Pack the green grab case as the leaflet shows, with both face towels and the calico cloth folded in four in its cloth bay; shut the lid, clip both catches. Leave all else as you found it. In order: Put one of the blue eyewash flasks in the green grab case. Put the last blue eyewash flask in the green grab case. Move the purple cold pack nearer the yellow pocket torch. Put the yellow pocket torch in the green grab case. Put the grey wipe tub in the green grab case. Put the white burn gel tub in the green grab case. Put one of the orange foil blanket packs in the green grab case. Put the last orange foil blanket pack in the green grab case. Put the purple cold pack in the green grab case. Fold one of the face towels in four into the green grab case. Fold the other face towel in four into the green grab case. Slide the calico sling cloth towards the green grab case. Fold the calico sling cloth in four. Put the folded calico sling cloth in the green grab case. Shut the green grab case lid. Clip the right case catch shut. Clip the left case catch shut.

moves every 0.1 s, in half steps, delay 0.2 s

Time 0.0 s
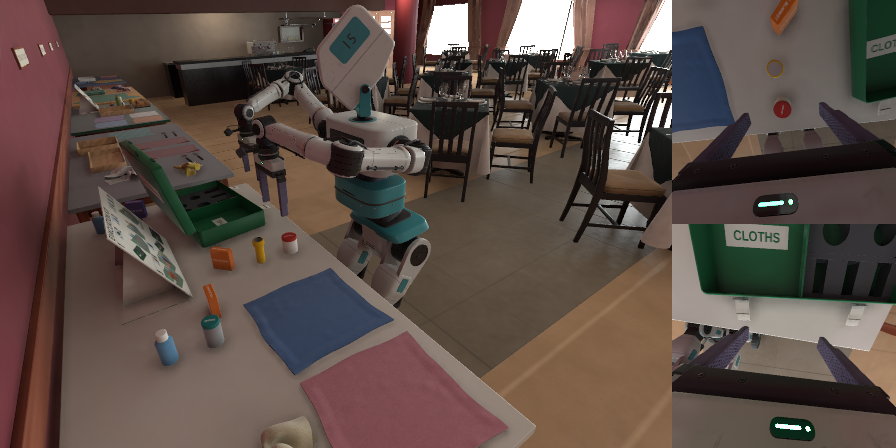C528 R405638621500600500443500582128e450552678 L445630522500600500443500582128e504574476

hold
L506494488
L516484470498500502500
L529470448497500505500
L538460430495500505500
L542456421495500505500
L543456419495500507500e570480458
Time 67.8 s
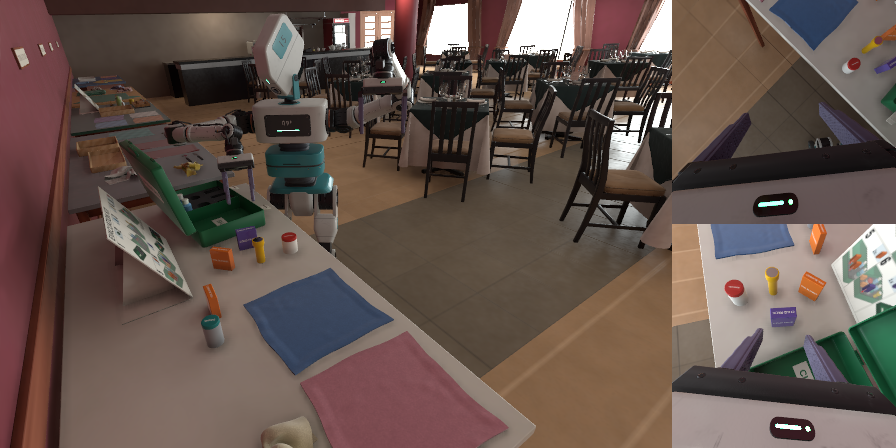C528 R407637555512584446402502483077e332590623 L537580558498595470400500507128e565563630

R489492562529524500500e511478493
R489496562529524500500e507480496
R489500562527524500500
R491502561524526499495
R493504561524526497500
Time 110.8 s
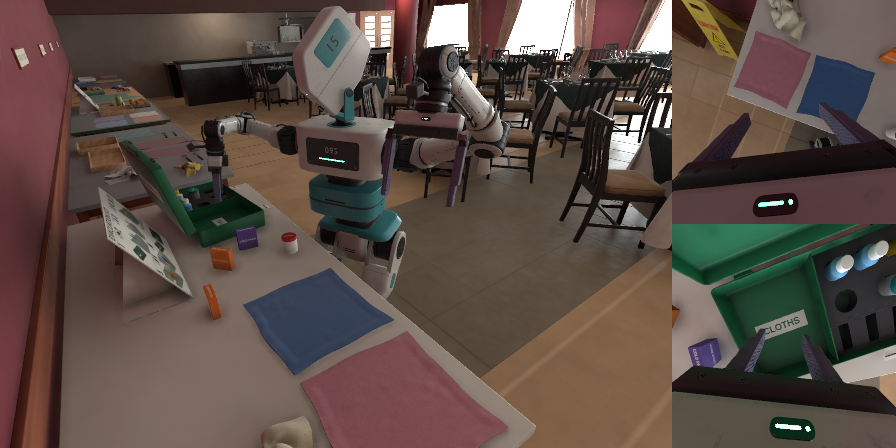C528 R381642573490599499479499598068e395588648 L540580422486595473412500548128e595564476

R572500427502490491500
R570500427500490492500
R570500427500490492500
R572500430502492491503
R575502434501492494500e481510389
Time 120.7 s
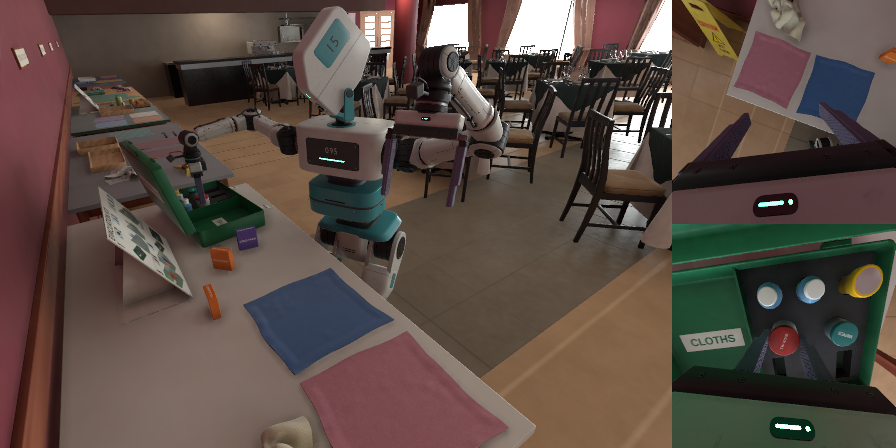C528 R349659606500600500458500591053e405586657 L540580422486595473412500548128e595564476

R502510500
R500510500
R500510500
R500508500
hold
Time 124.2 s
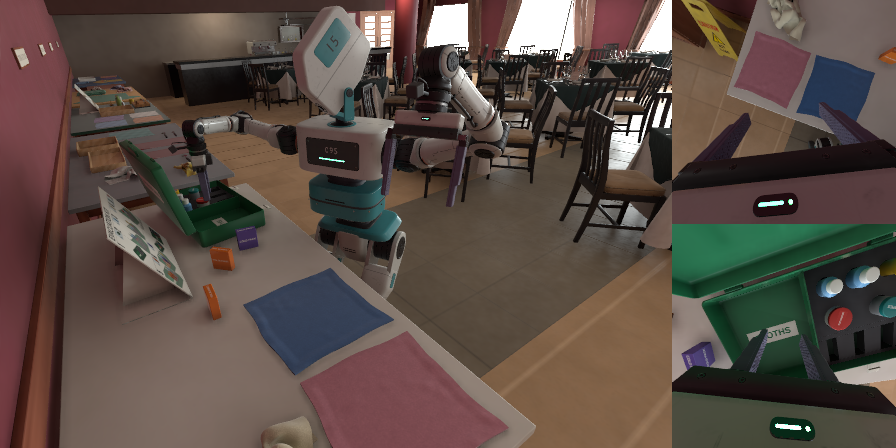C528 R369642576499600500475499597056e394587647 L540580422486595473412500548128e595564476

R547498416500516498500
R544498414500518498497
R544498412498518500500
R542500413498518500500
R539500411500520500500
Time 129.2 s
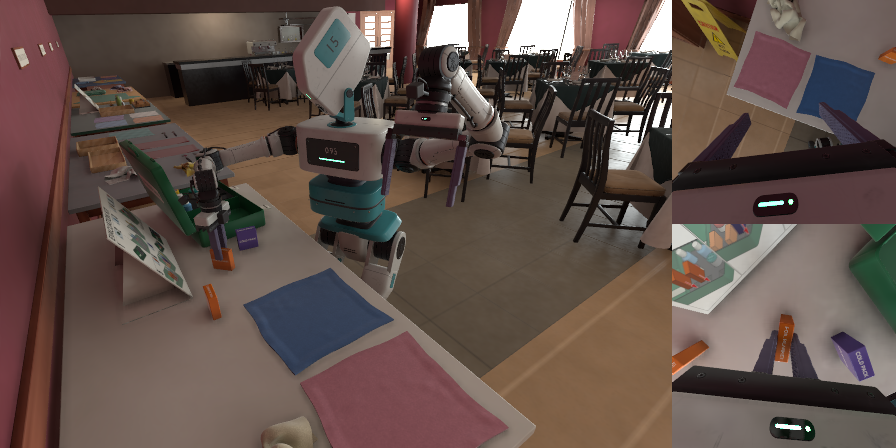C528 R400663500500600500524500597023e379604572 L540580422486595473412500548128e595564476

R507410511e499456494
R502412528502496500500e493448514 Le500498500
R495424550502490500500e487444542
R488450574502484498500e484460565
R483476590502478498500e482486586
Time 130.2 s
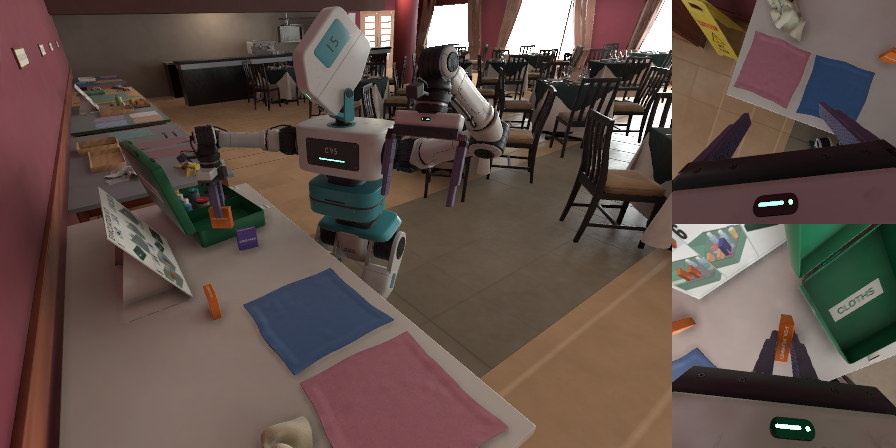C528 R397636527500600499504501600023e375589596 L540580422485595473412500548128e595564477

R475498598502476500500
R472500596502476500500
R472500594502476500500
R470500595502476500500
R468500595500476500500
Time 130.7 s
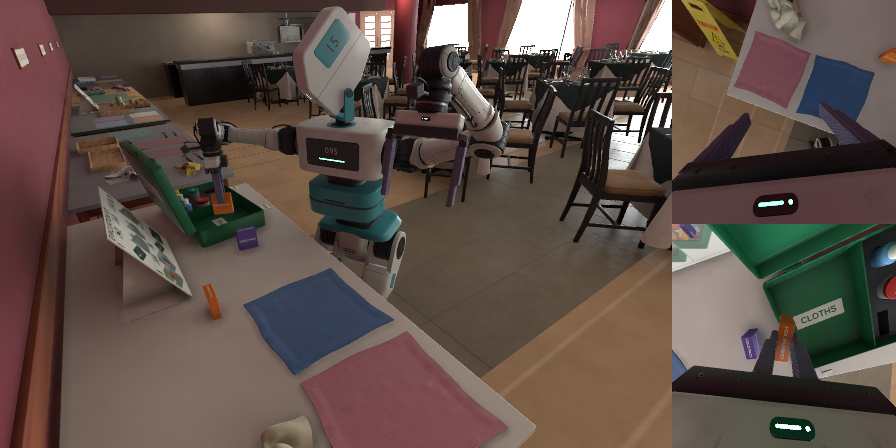C528 R390636553500600499482501598023e380591624 L540580422485595473412500548128e595564477

R468500595500476500500
R468502595502478500500
R468502593502478502500e572484572
R468502593500476502500e581460570
R468502593500476502500e583454561
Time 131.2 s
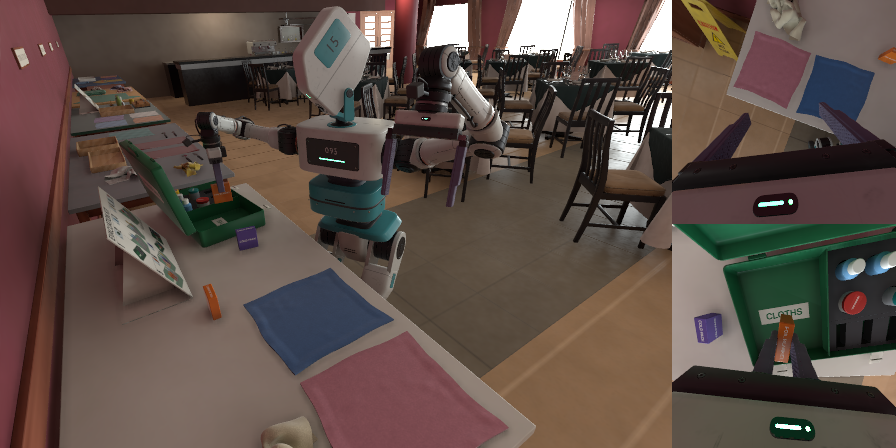C528 R382636579501600499460501592023e396593649 L540580422485595473412500548128e595564477

R468502593500476500500e578454546
R469508589500478500500e567468534
R471520582500480502500e553490525
R480540564502486502500e539504520
R488554548502494502500e530512516
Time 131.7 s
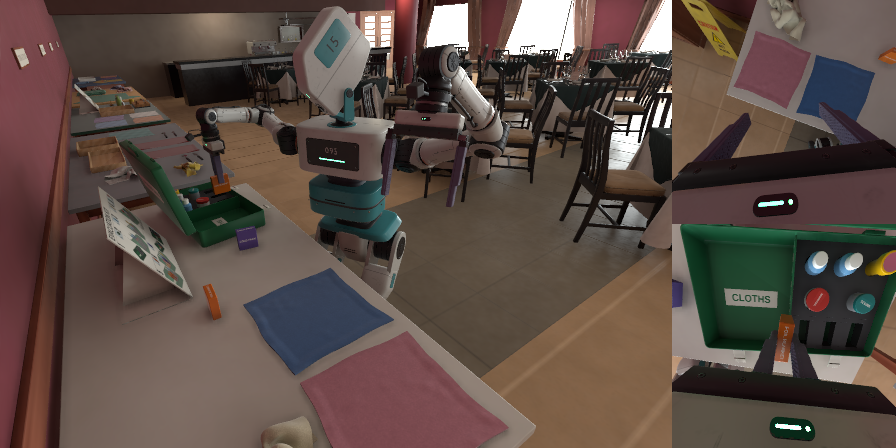C528 R373637605501600499441502581023e417583664 L540580422485595473412500548128e595564477

R494550530
R497536515
R499518506
hold
hold
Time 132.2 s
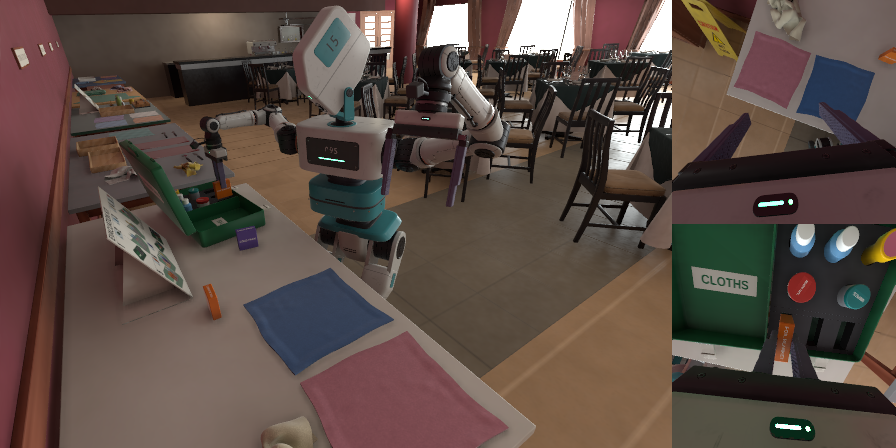C528 R370649617500600500436500577023e425585668 L540580422486595473412500548128e595564477

R500500500
R500504502
R500508502
R500510502
R500512502
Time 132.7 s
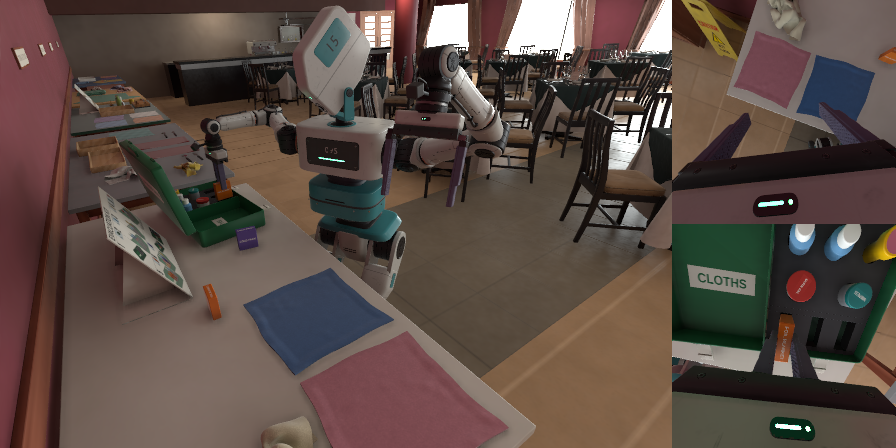C528 R370650617500600500436500577023e425585668 L540580422486595473412500548128e595564477

R502510502
R502510500498498500500
R500510500
R500512500500500500500
R500510500
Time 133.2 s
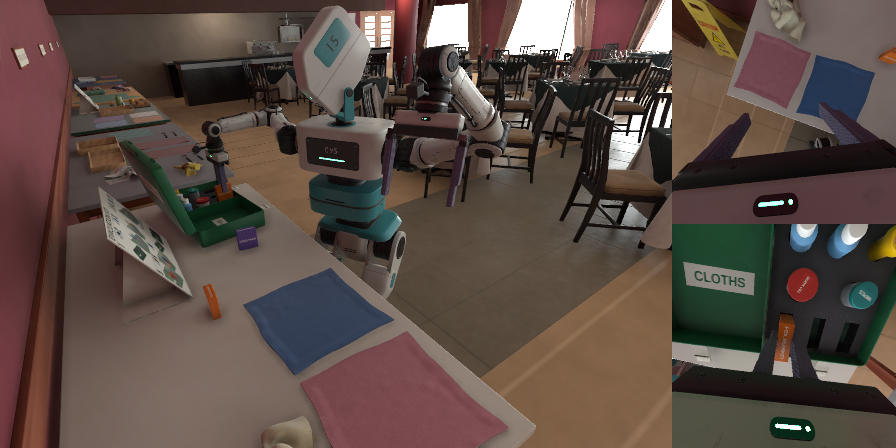C528 R370653618500600499436501576023e426585668 L540580422486595473412500548128e595564477

R500510500
R500510500
R500512500
R500512500
R500510500
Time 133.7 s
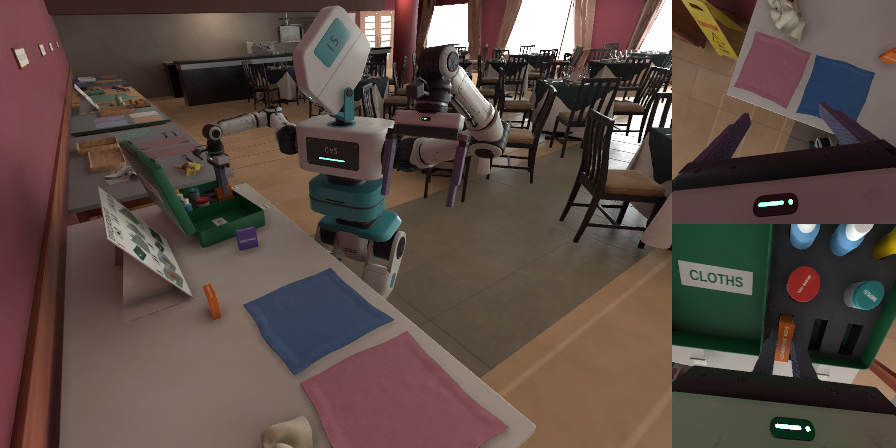C528 R370656618500600499436501577023e426585668 L540580422486595473412500548128e595564477

R500510500
R500510500
R500510500
R500512500
R500512500
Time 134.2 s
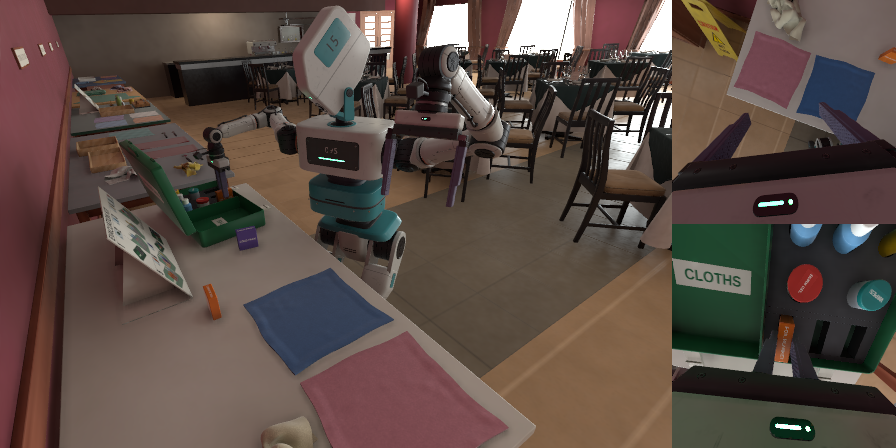C528 R370659618500600499436501577023e425586668 L540580422486595473412500548128e595564477

R500510500
R500508500
R500500500
hold
hold
hold
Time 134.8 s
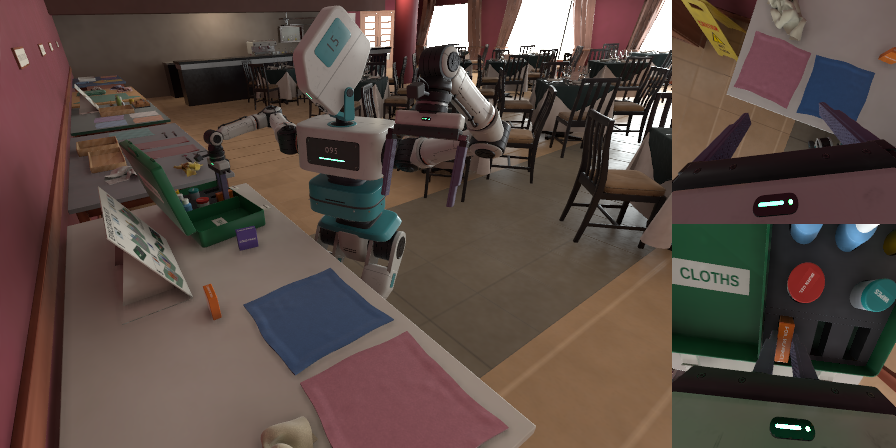C528 R370662618500600499436501577023e425586668 L540580422486595473412500548128e595564477

hold
hold
R500500500500500500510
hold
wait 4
R500480500
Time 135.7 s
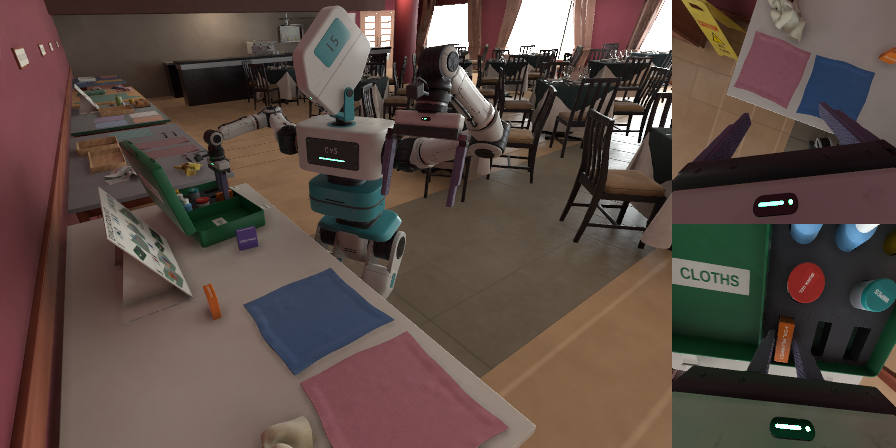C528 R370662618500600499436501577033e425586668 L540580422486595473412500548128e595564477

R500456500
R502432498
R502422489500498500500
R510436461500494500500e477496491
R517458431500490500504
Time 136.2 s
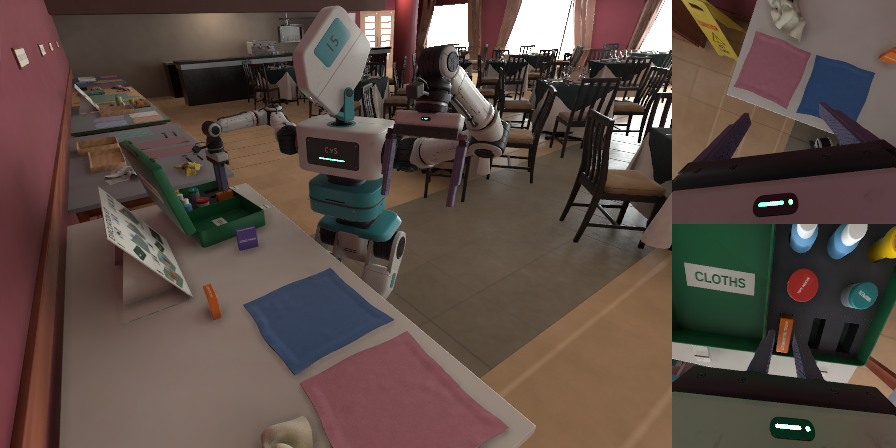C528 R370650617500600499436500577033e426584668 L540580422486595473412500548128e595564477

R521480409498486500500
R525494402498484500506
R525498400498484500500
R525498400498484500508
R525500400496484501500e426516445
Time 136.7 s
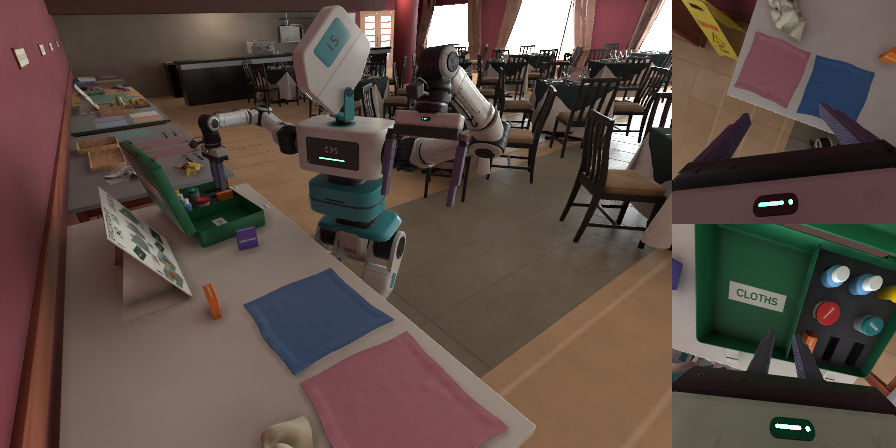C528 R375642596499600499427500569039e415583663 L540580422486595473412500548128e595564477

R525500400496484501500e424524435
R525498400497482503500
R527498400496480501504
R527498400496480501500
R527498400494478501500
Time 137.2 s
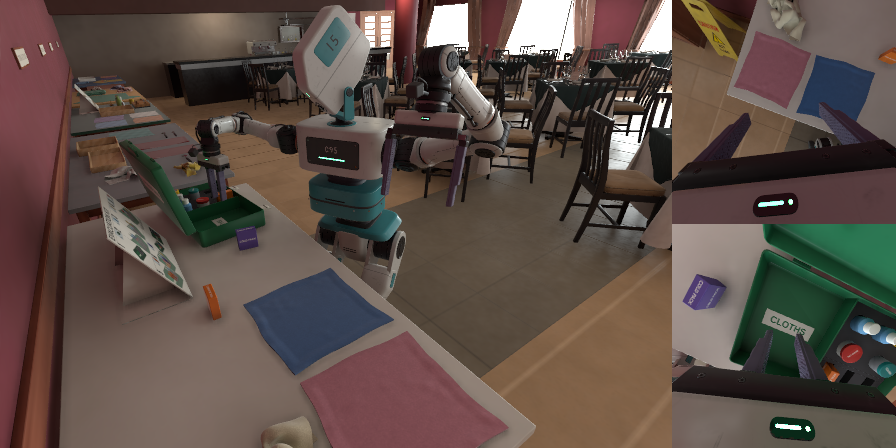C528 R382642568498600497417500556045e394587646 L540580422486595473412500548128e595563477

R529498401494476501500
R531498401494474501500
R533498400494472501500
R533498400492470502503
R533498402492470500500
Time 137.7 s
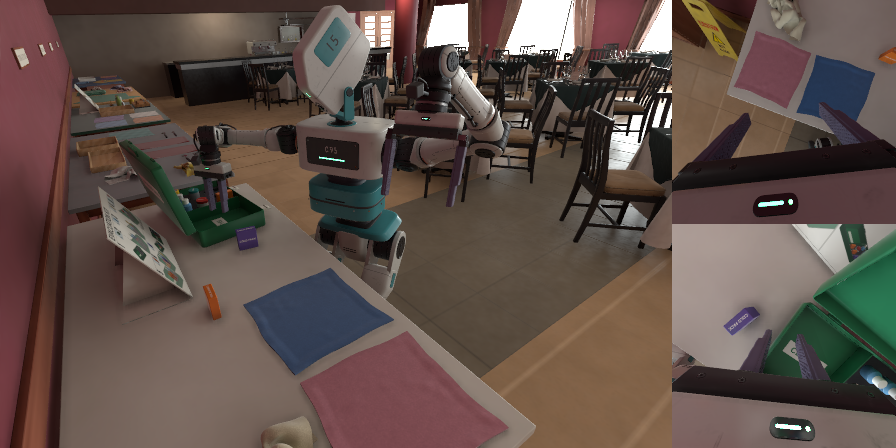C528 R390641541498600492407501536045e378594620 L540580422486595473412500548128e595563477

R533498402492468500500
R533498400492468502500
R533498402492468502500
R533498402492468502500
R533498402492470502500
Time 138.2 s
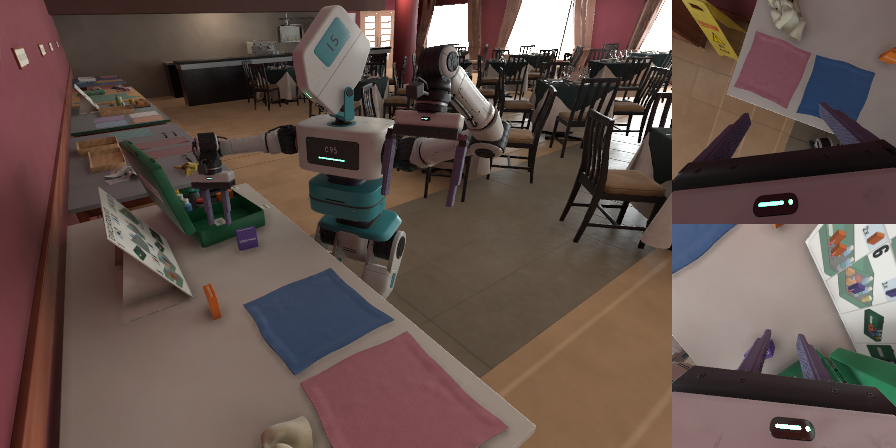C528 R399641513501599486400502506048e375599592 L540580422486595473412500548128e595563477

R531500401492470500500
R527504400492470500500e524498425
R516508398492472500500e528494426
R510510397492474500500
R502514399492476500500
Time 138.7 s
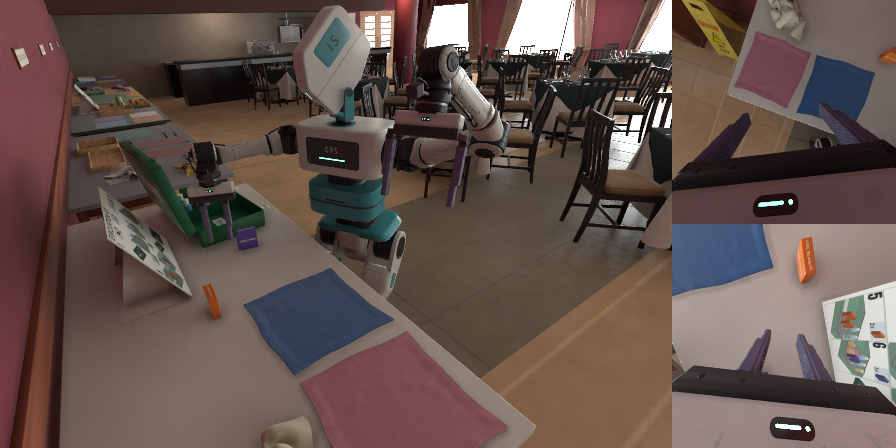C528 R407641486506598482403501477048e380600568 L540580422486595473412500548128e595564477

R496518398494478499500
R491520397494480499500
R492520401494482499500
R493516424494486499500
R494510446494490501500
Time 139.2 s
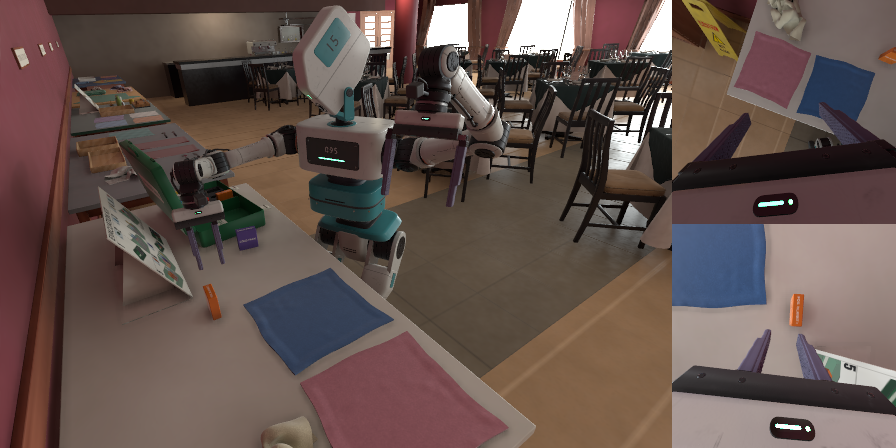C528 R407646458512597479410502456048e392599547 L540580422486595473412500548128e595564477

R494504473
hold
R496500499498500500500
hold
hold
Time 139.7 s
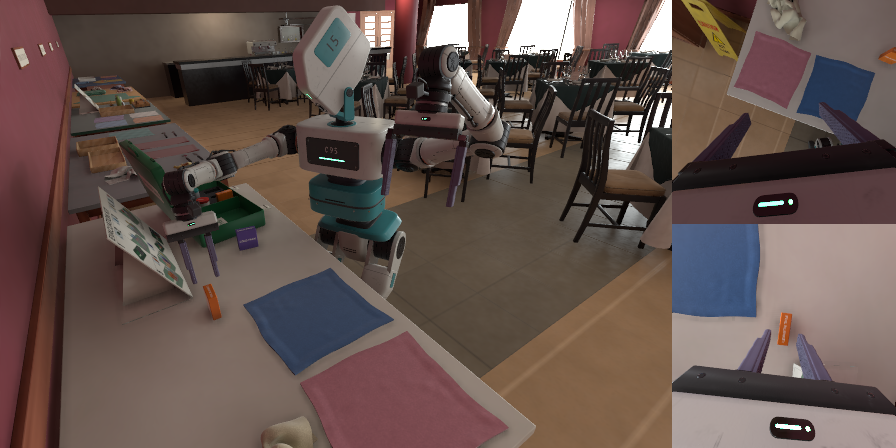C528 R407647449513597478413500450048e401597537 L540580422486595473412500548128e595564477

R502510498500500502500
R503522495502500502496
R505536493505500503500
R504544491505500503500
R506546488505500503500
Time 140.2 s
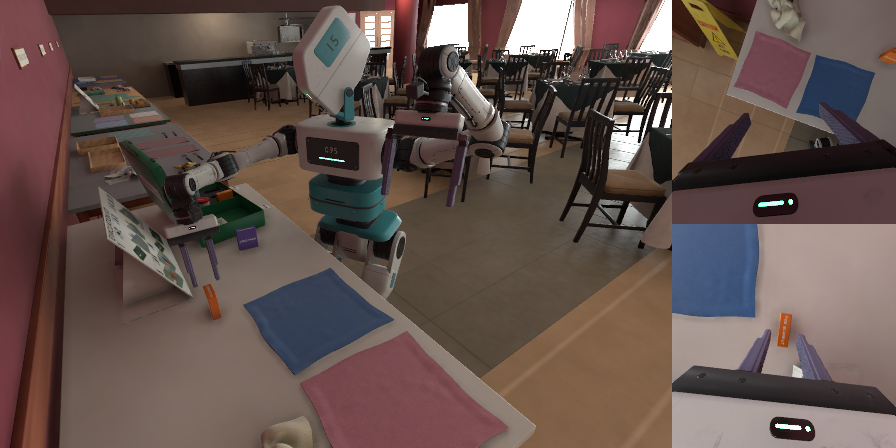C528 R407651448512597479413500450048e402598537 L540580422486595473412500548128e595564477

R504544489505500503496
R505534493503500503500
R503524495
R502512498500500502500
hold
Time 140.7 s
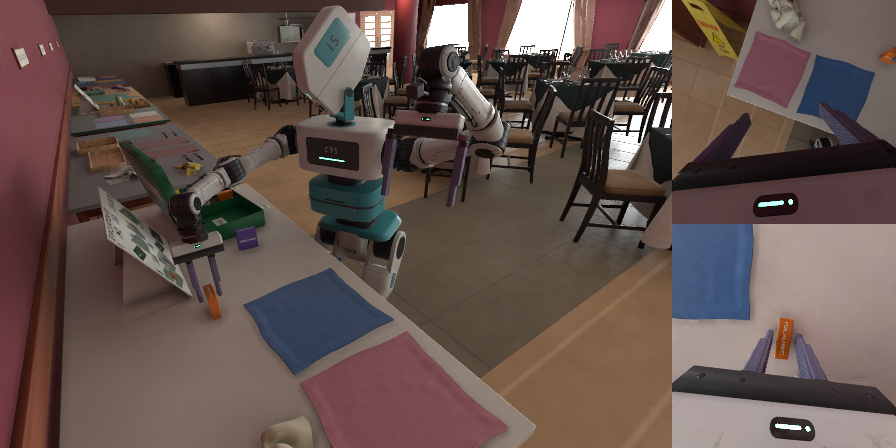C528 R408662446510598483413500450040e409601532 L540580422486595473412500548128e595564477

hold
R500498500500500500497
R500500500500500500496
R500500500
hold
R500500500500500500496
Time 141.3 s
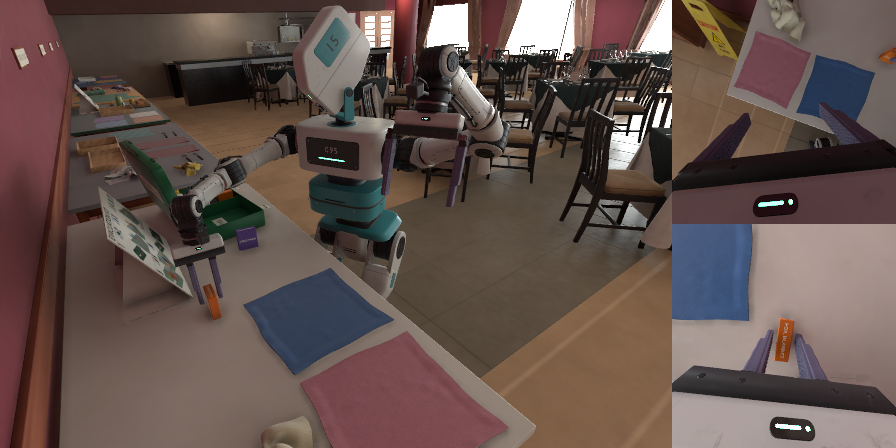C528 R408663445509598483413500450040e410601531 L540580422486595473412500548128e595564477

hold
R500500500500500500496
hold
R500500500500500500496
hold
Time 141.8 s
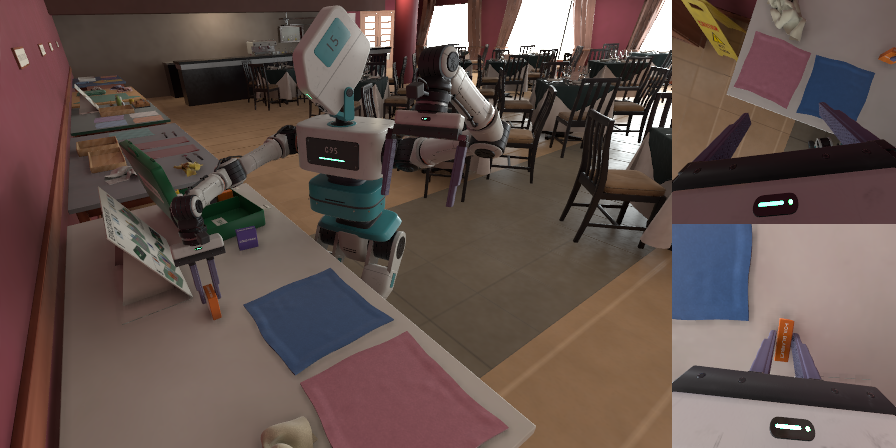C528 R408663445509598483413500450029e410602531 L540580422486595473412500548128e595564477

R500500500500500500496
hold
R500500500500500500496
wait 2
R501476506500500498500
R503450512497500497500
R504424518495500497500e463472525
R504412526495502497500e459466528
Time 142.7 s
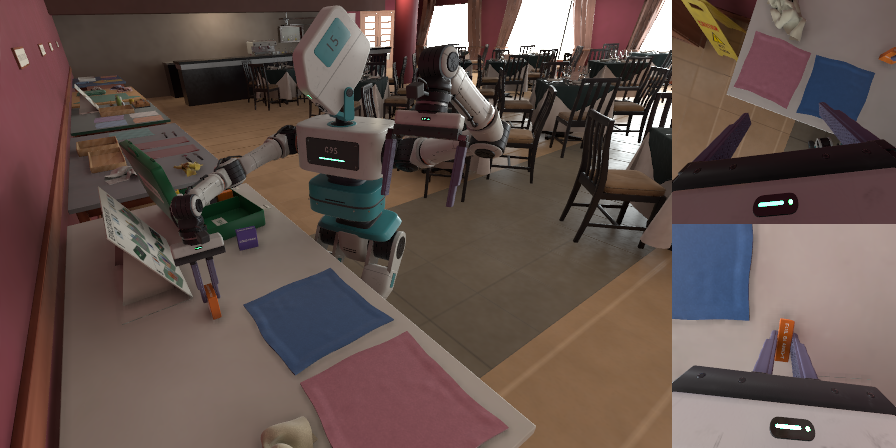C528 R408661446510598483413500450023e409601532 L540580422486595473412500548128e595564477

R503412542497506495500e453474537
R501424561499512494500e444486554
R496450581502518498500e439498567
R494476594504524499500e442508570
R492490600506526499500e448510571
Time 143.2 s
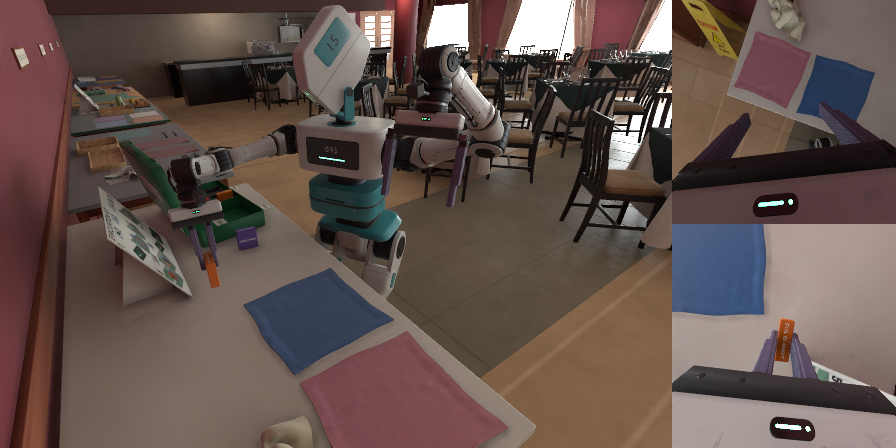C528 R409639456511597478411500455023e396595542 L540580422485595473412500548128e595564477

R493498604506526499500e455510572
R491500605506528501500e461508572
R488500603508528500500e466506575
R486500602508528498500e470500576
R482500602506528499500
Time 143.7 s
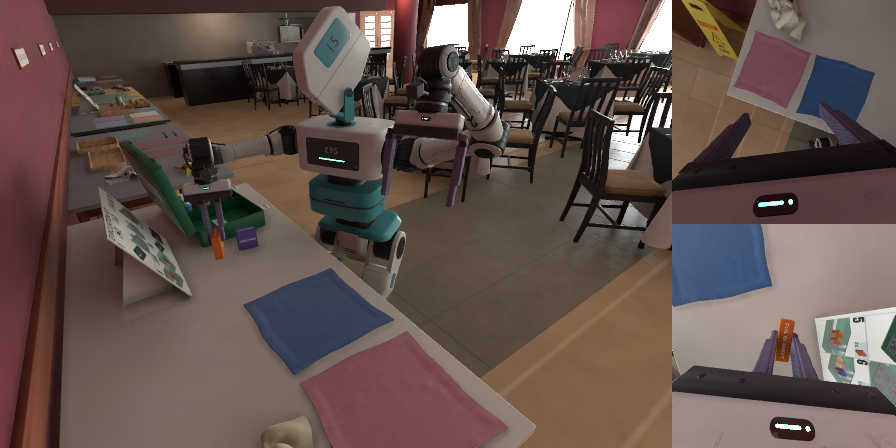C528 R407635483505598478403500478023e382597563 L540580422485595473412500548128e595564477

R476500602506528499500
R471500601506526499500
R469500599506526499500
R465500598506526499500
R460500595506526499500
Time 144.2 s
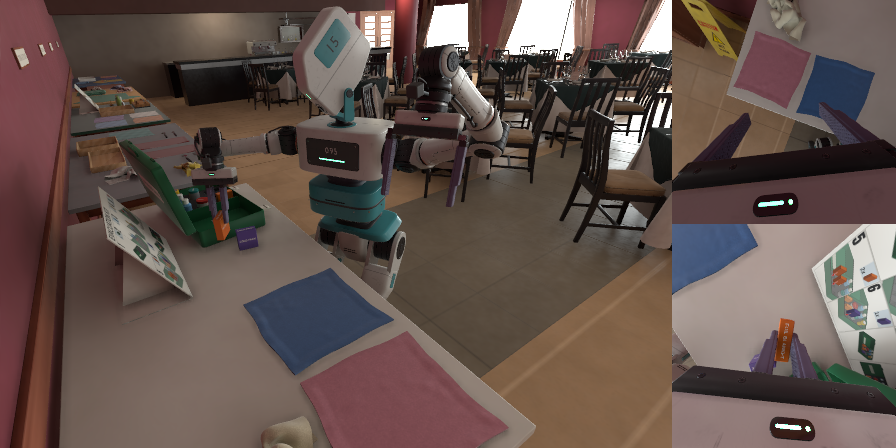C528 R402635510500598481400500503023e375597587 L540580422485595473412500548128e595564477

R457500594506526499500
R455500592506526499500
R453500593504526499500
R453500593504524499500
R456500594504524499500
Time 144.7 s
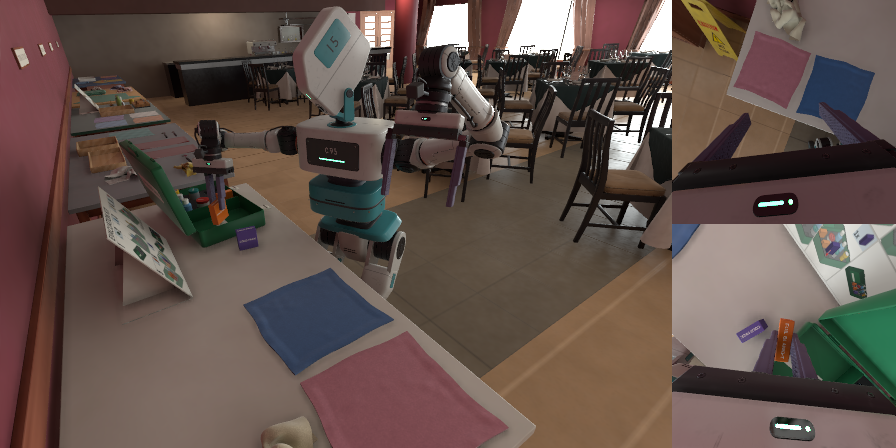C528 R391635537497599486404501528023e377595615 L540580422485595473412500548128e595564477

R457500594504522499500
R457500594502522500500
R459500593502522500500
R462500595502520500500
R464500594502518502500e566488567
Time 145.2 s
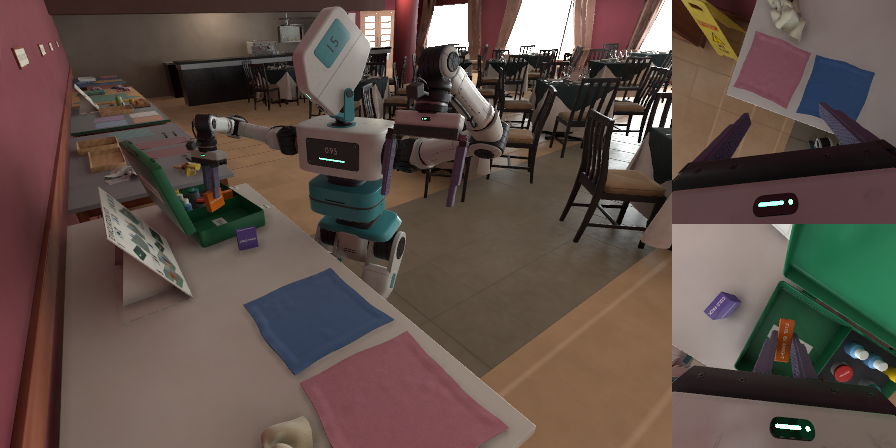C528 R379635562495599489412501548023e390588642 L540580422485595473412500548128e595564477

R466498596500518502500e566496557
R467498598500516502500e567500553
R469500597500516502500
R471500597498514502500
R471500597498514502500
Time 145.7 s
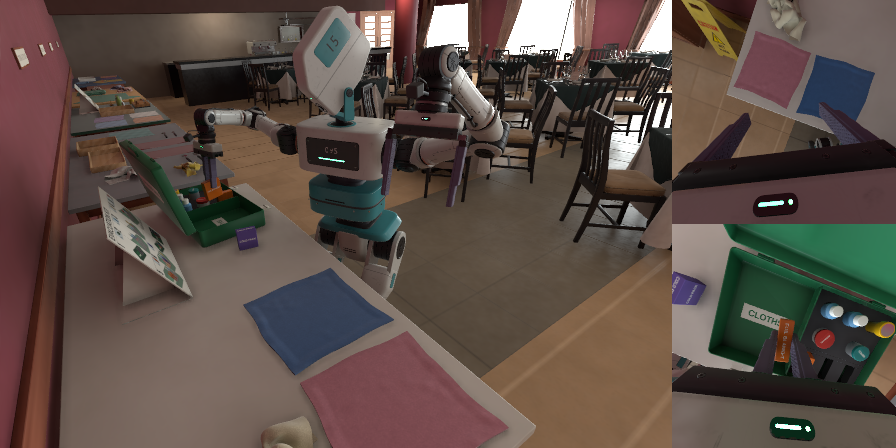C528 R369635589492599490422500563023e409585660 L540580422486595473412500548128e595564477

R471500597500514502500
R471500597500514502500
R472510592498514502500
R476522585498512502500e540516516
R485544563499508504500e531526511
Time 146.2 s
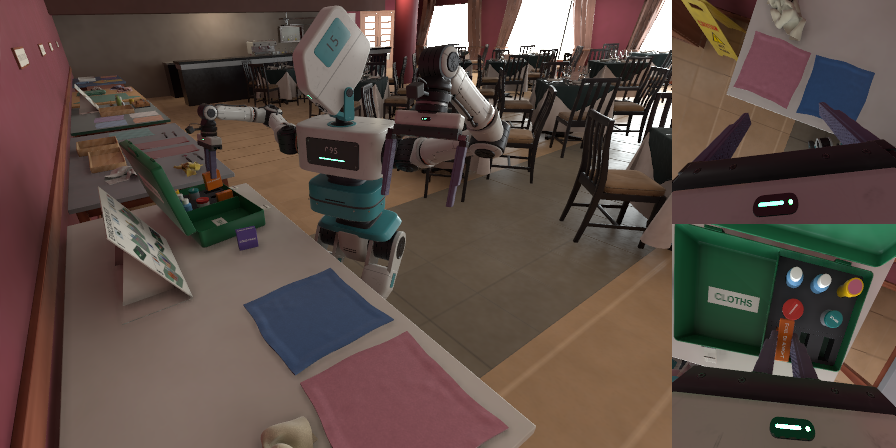C528 R361635615490599490431501573023e425585668 L540580422485595473412500548128e595564477

R494558538499504504500
R499552521499502504500
R500538510
R501520504
hold
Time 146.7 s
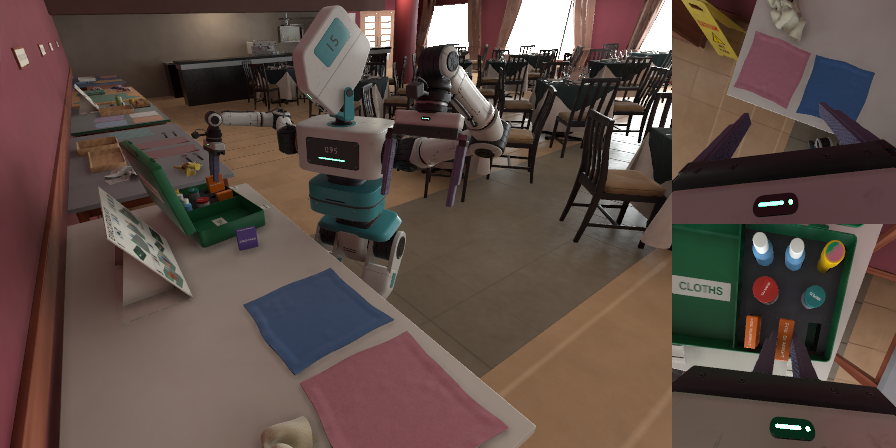C528 R358647631486598488436500577023e434591671 L540580422486595473412500548128e595564477

hold
hold
R502502500
R502506500500498502500
R500510500
R500510500
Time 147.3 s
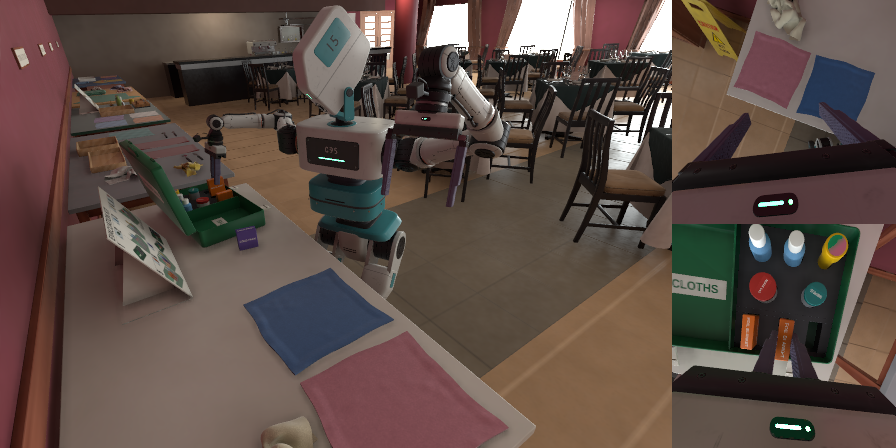C528 R358650631486598488436500577023e435592672 L540580422486595473412500548128e595564477

R500510500
R500510502
R500510502
R500512500
R500512500
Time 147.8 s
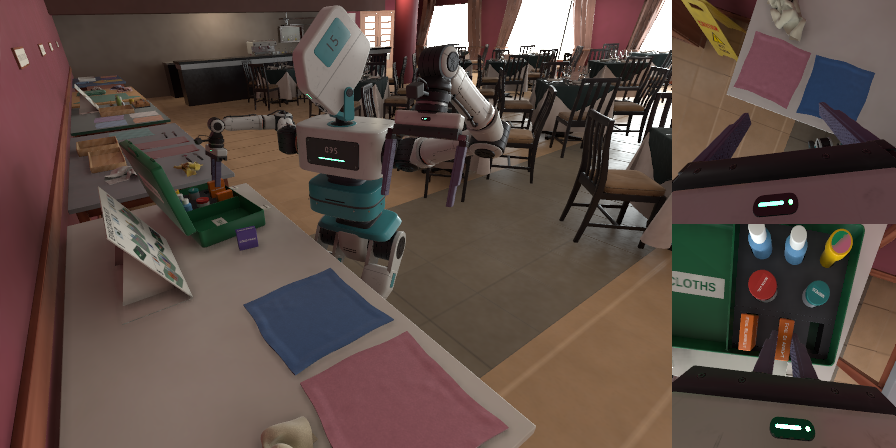C528 R358653631485598488436499577023e436593672 L540580422486595473412500548128e595564477

R500510500
R500510500
R500510500
R500510500
R500512500
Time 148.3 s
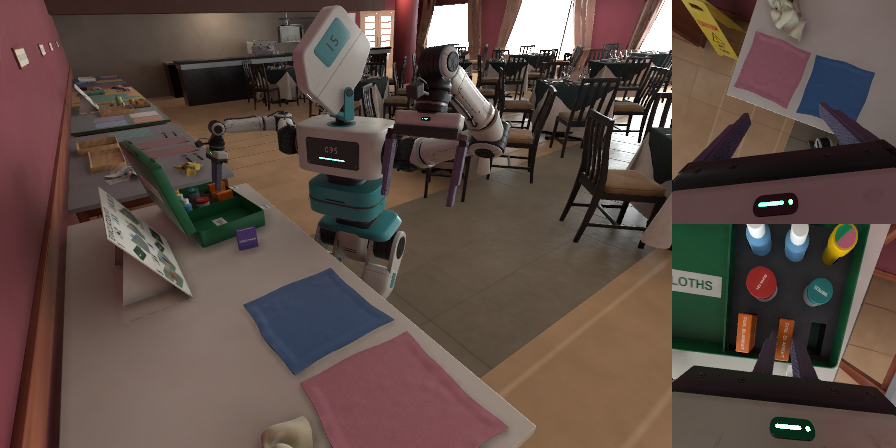C528 R358656631485598488436499577023e436593672 L540580422486595473412500548128e595564477

R500512500
R500510500
R500510500
R500510500
R500510500
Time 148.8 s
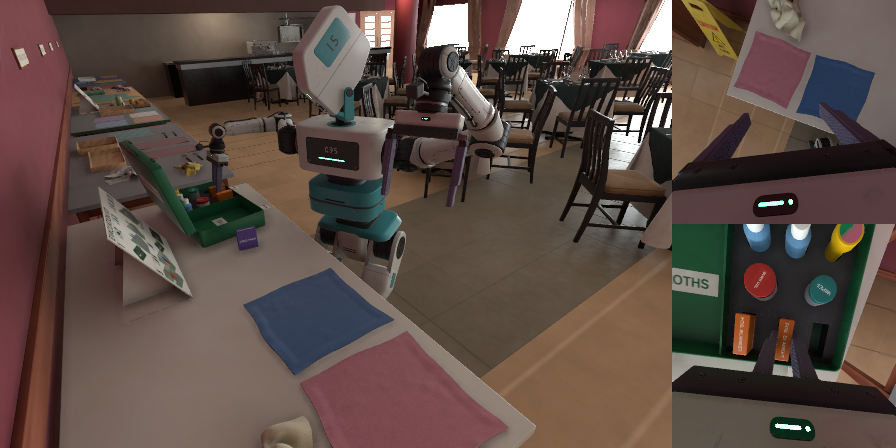C528 R358659631485598488436499577023e436594672 L540580422486595473412500548128e595564477

R500510500
R500500500
hold
hold
hold
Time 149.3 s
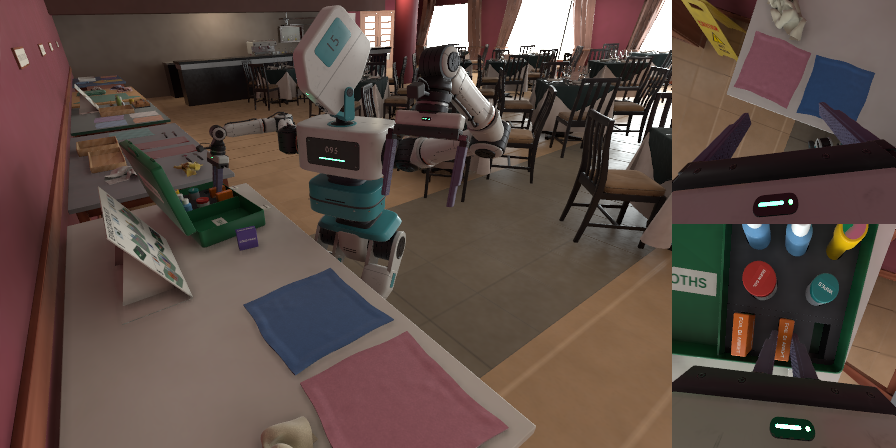C528 R358660631485598488436499577023e436594672 L540580422485595473412500548128e595564477

hold
hold
R500504500
R500506500
R500508500
hold
hold
R498500500
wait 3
R500502500500500500510
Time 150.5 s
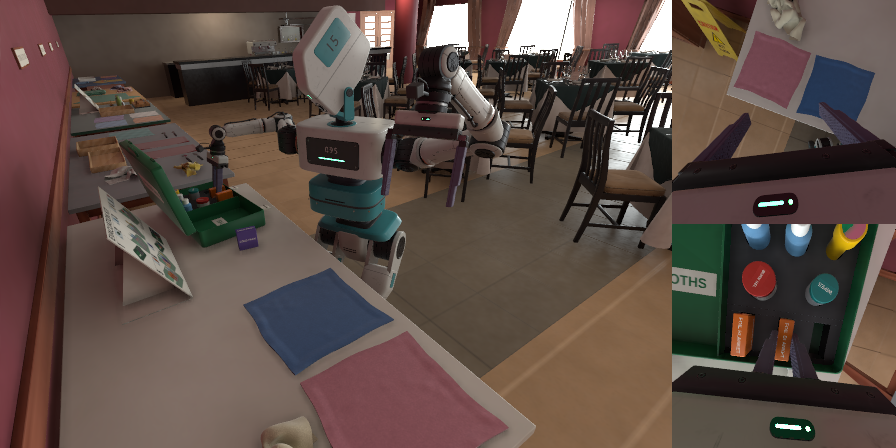C528 R358660631485598488436499577023e436594672 L540580422486595473412500548128e595564477

hold
hold
hold
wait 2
R502482500
R502460500
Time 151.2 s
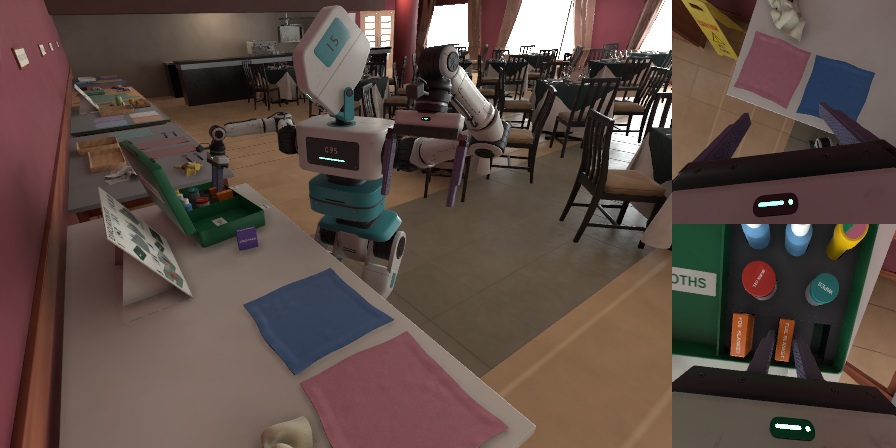C528 R358661631485598488436499577033e436594672 L540580422486595473412500548128e595564477

R502438498
R504426491500500500503
R514436464502502498500
R526458435503506495506e472486492
R530482415505506493500
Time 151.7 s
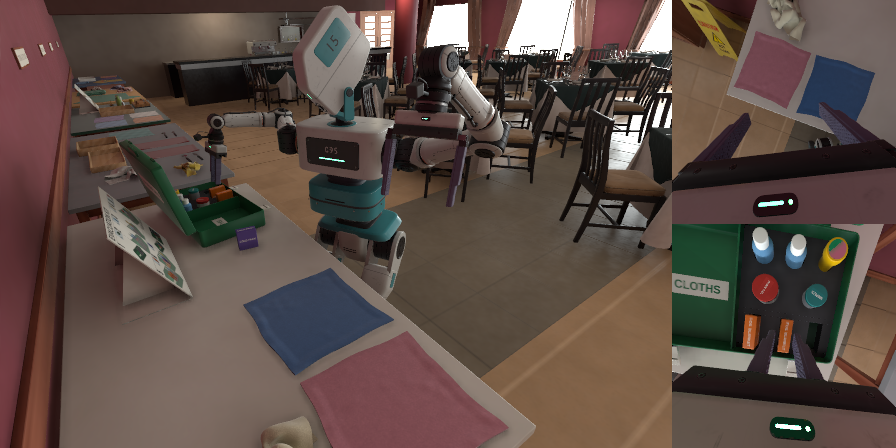C528 R359646630484598488436499577033e436590672 L540580422486595473412500548128e595564477

R533498409505506493500
R536502404503506493500
R536502404503506493506
R536502406503508493500
R536502406503508493500e422498456
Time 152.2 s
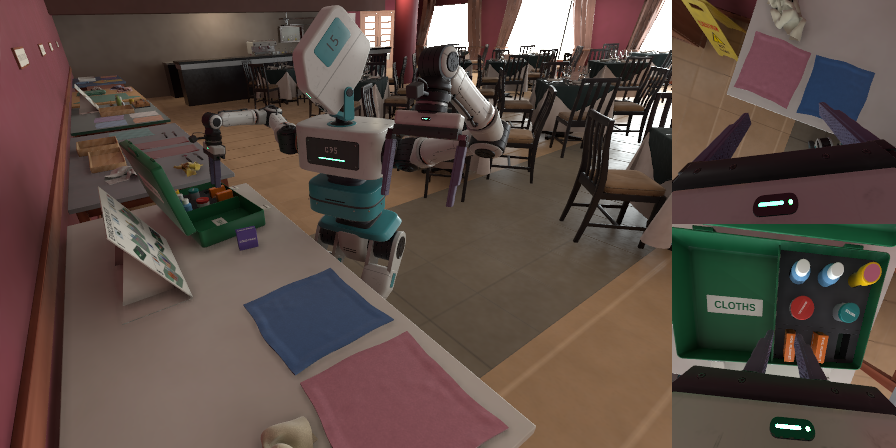C528 R367643605489599493441499580045e424585668 L540580422486595473412500548128e595563477

R539502407503506493500e422506452
R541502409503506493505e422508446
R545502410503508493500e422510437
R548502411501508496500e424518425
R552500412501508496500
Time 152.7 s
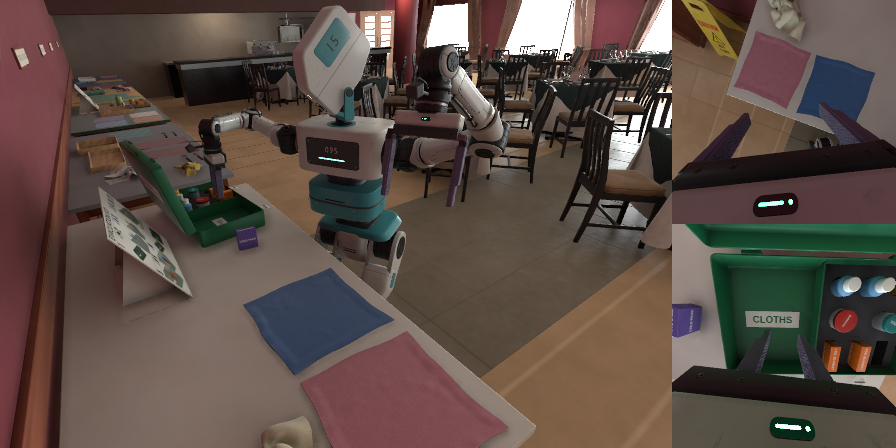C528 R378643580495600498446499584050e403585656 L540580422486595473412500548128e595564477

R557500415501508496503
R560502419501508496500
R562500420500508498500
R564500420500508498500
R566502422500508498500
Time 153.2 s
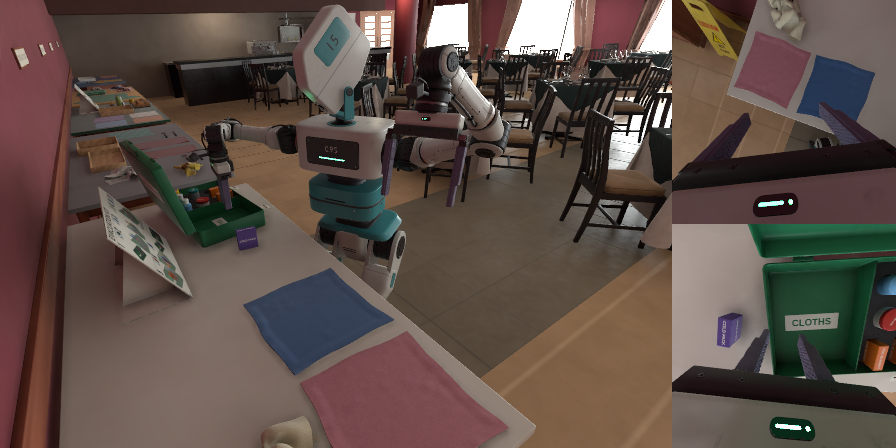C528 R393644557498600500453499588053e383590632 L540580422486595473412500548128e595563477

R565508424500506498500
R562514429500504498503
R549518446
R533518464500502498500
R517512484
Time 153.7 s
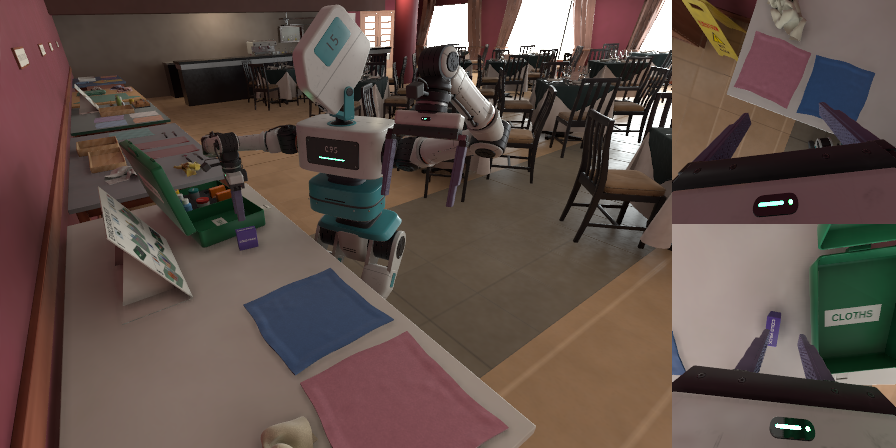C528 R410646536499600501458499591053e375598601 L540580422486595473412500548128e595563477

R505506495
hold
hold
hold
hold
R500526500500500500496
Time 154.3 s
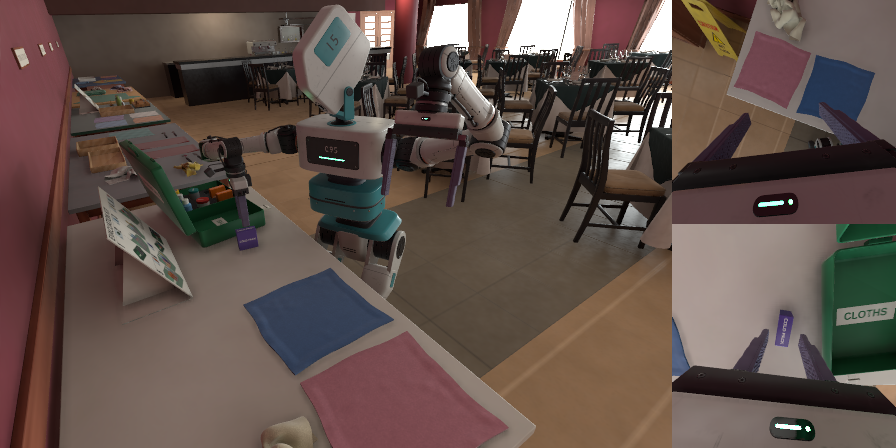C528 R414648533500600500459499591056e375600594 L540580422486595473412500548128e595563477

R500554500
R498566500498502500500
R498562498
R500538500498500500496
hold
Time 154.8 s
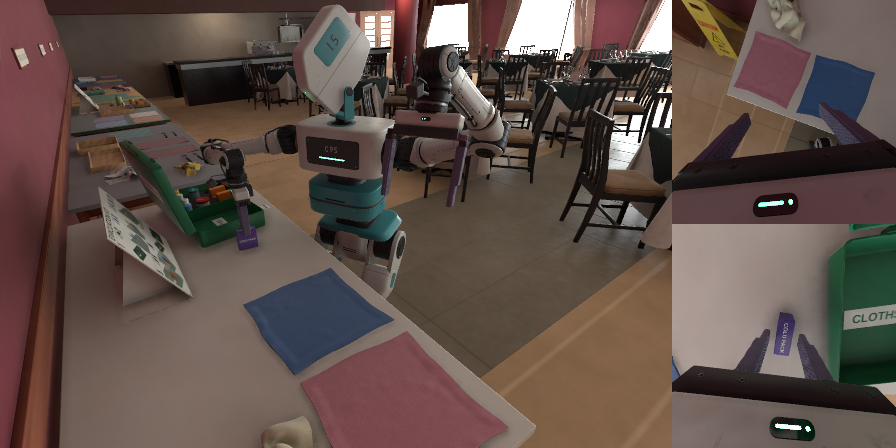C528 R413659533500600500460500591052e375603596 L540580422486595473412500548128e595563477

R500500500500500500496
hold
hold
hold
R500498500500500500496
hold
